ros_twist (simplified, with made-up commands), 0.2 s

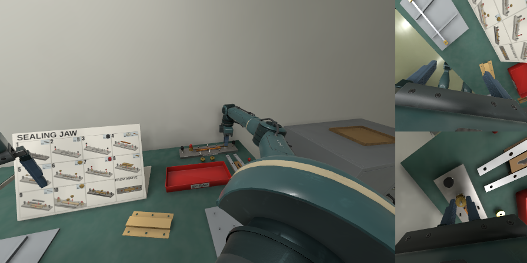R 377 -708 882, -1 0 -100, -58 81 0, 24. L 479 43 1088, 0 0 -100, 0 -100 0, 110. Base. Head -51 28. Camera 86 -71 1316, 55 -69 -47, -78 -63 0

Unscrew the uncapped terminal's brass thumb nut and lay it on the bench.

right_twist: {linear: {x: 0.000, y: 0.000, z: 0.000}, angular: {x: 0.03, y: 0.02, z: 2.16}}
right_gripper: {position: 0.018}
left_twist: {linear: {x: 0.000, y: 0.000, z: 0.000}, angular: {x: 0.00, y: 0.00, z: 0.00}}
left_gripper: {position: 0.110}
cmd_vel: {linear: {x: 0.000, y: 0.000}, angular: {z: 0.00}}
head: {pan: 0.00, tilt: 0.00}
